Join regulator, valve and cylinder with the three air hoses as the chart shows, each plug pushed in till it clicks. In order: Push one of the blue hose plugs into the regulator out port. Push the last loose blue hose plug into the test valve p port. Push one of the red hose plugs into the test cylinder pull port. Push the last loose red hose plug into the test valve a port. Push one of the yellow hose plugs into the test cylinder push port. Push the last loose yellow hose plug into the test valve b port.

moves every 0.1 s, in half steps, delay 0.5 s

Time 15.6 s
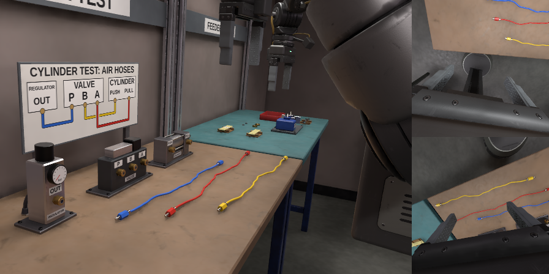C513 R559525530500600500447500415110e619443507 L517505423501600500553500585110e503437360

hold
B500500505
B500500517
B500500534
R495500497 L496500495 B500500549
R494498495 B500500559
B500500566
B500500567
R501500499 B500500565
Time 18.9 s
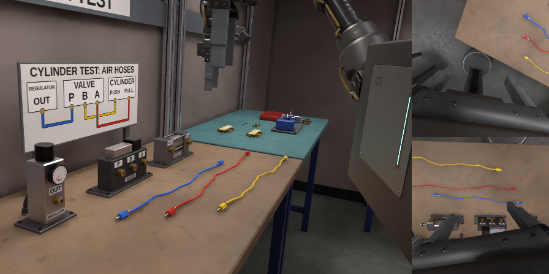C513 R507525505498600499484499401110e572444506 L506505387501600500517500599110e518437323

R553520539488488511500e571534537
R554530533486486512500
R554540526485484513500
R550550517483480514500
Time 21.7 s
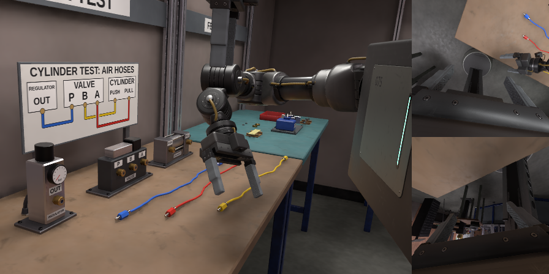C513 R523571422529573438569529566110e539524520 L506505387500600500517500599110e518437323

R509510520525446522500e467412416
R505508528525452519500e478418421
R498504533525456515500e486424425
R495500535523460513500e492432431
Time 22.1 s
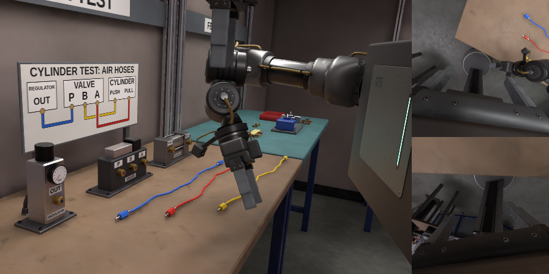C513 R529573415534588466520529594110e520507502 L506505387501600500517500599110e518437323

R495498535522466512500e498440436
R494496533521472510500e501450444
R493496529517476508500e504458452
R492494524513482505500e505468461
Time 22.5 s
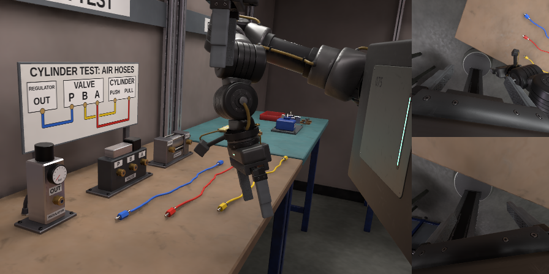C513 R530575421526596497475510596110e513485480 L506505387500600500517500599110e518437323

R493496519511486505500e503476472
R495496513507492503500e504484481
hold
hold
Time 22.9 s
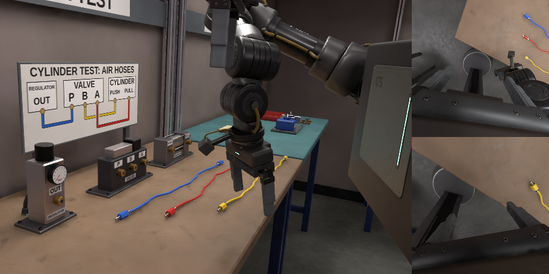C513 R529575427518597516455494589110e513474469 L506505386500600500517500599110e518437323

R500500500500500500500
hold
hold
R490502507498496504496
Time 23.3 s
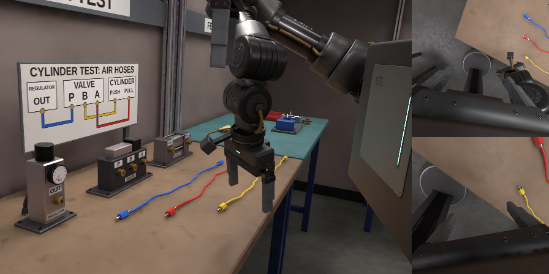C513 R528574430514596522449488585110e513470465 L506505387500600500517500599110e518437323

R475506517494490509481
R455512533487482516500
R435516551480474521467
R416520564472466526500
R404522572466462528471e569554663
R404522572465462526500
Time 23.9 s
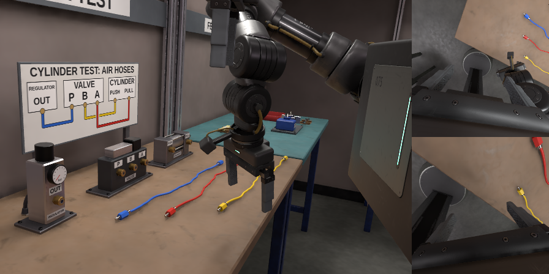C513 R527574431513597522448488585110e514470465 L506505386500600500517499599110e518437323

R406522568464462525490
R413528561461462524500
R423534554461462521500
R439538541465466519500
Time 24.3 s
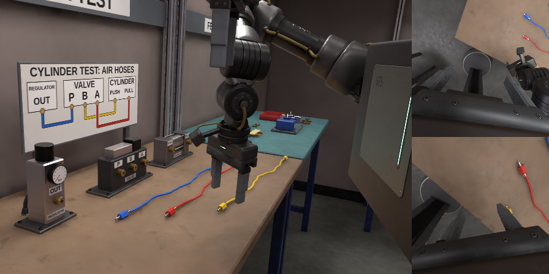C513 R511578441495600506433492574059e522478493 L506505386500600501517499599110e518437323

R455538526470474513500
R470530513480482509500
R483518507489490505500
R494508502495496503500
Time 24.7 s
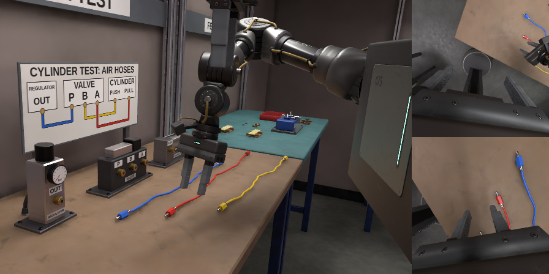C513 R495582453483596479418498557042e536491515 L506505387500600500517499599110e517437323

hold
R500500500
hold
hold
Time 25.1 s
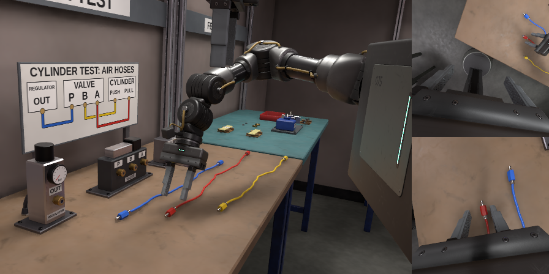C513 R484590459481588456408500539042e544504524 L506505387500600500517500599110e518437323

R501510497
R504522495e492504496
R509534496e497514499
R517538496e500520500
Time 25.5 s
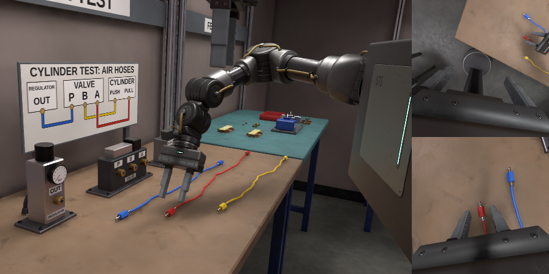C513 R484591460480587454408499538042e545505524 L506505387500600500517500599110e517437323

R534530489499496498500
R549514484500492500503
R565508478500486500500
R569502473500482500500
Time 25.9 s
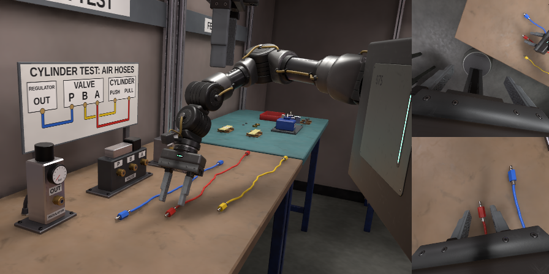C513 R484595459480587454408499538042e544506524 L506505387500600500517499599110e517436323

R573502472500482500495
R569502477500486500500
R555500485499490498500
R535498491499494498500e509492506
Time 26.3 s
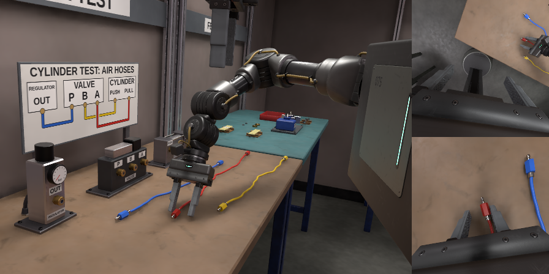C513 R494599456483587453406500533045e547509526 L506505387501600500517500599110e518437323

R517498493e502496499
Re498498497
hold
hold
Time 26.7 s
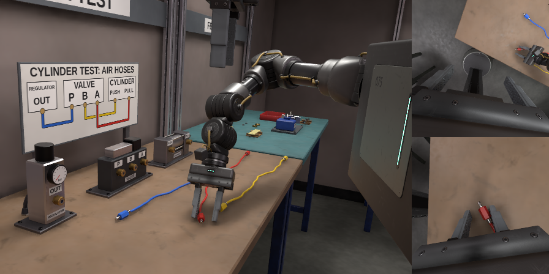C513 R508600452488587452403499524040e551510528 L506505387501600500517500599110e518437323

hold
R503492501
R500480500
R492462498
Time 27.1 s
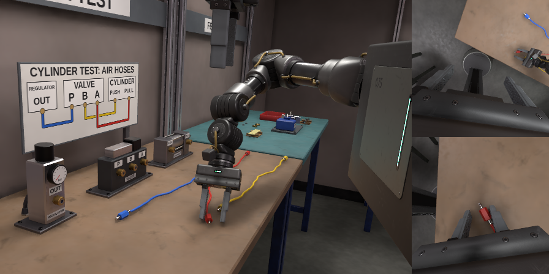C513 R510599451489587451403500522040e551509529 L506505387500600500517500599110e518437323

R479452497500502500500
R452454501500508500500
R423460501500512500504
R399466503502514499500e450474469
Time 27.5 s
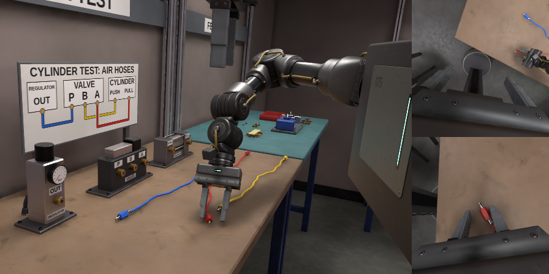C513 R510598451489587451403500522040e552508529 L506505387500600500517500599110e518437323

R382472505500516500500e443476462
R375478505500516500497
R377484504500516500500
R386496502501518502500
